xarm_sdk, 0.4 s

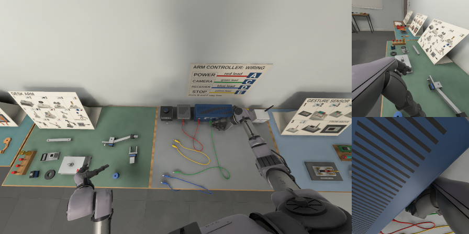R 439 -377 843, 32 92 -23, -18 -18 -97, 2, tips 12 39 124, 21 56 126, 5 55 126, -12 43 55, -28 41 51. L 364 370 992, 54 -29 -79, -28 -95 15, 96, tips 15 12 123, 26 -105 124, 5 -106 125, -16 -106 122, -40 -102 103. Base. Head -18 65. Camera 216 -18 1655, 40 -13 -91, -31 -95 0
right.set_servo_cartesian([439.3, -376.7, 843.1, -103.4, 6.1, -20.9])
right.set_gripper_position(16)
right.move_thumb(12.2, 38.6, 124.0)
right.move_index(21.1, 55.6, 126.1)
right.move_middle(5.0, 55.4, 125.6)
right.move_ring(-11.8, 43.4, 55.5)
right.move_little(-27.9, 40.8, 50.8)
left.set_servo_cartesian([364.4, 370.4, 992.4, 169.5, -36.2, -10.5])
left.set_gripper_position(850)
left.move_thumb(15.0, 12.0, 123.1)
left.move_index(25.9, -105.4, 124.4)
left.move_middle(5.0, -106.2, 125.3)
left.move_ring(-16.1, -106.3, 121.7)
left.move_little(-39.7, -102.0, 103.2)
base.move(0.0, 0.0, 0.0)
head.move(-18.0, 65.0)

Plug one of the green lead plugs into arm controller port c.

right.set_servo_cartesian([446.6, -377.9, 846.3, -103.3, 5.4, -21.3])
right.set_gripper_position(0)
right.move_thumb(21.5, 81.3, 99.1)
right.move_index(19.2, 30.5, 114.1)
right.move_middle(5.0, 33.3, 112.6)
right.move_ring(-11.7, 43.5, 55.4)
right.move_little(-27.6, 40.4, 50.5)
left.set_servo_cartesian([367.4, 369.8, 993.1, 169.5, -36.3, -10.5])
left.move_thumb(15.0, 11.9, 123.1)
base.move(0.1, 0.1, 0.0)
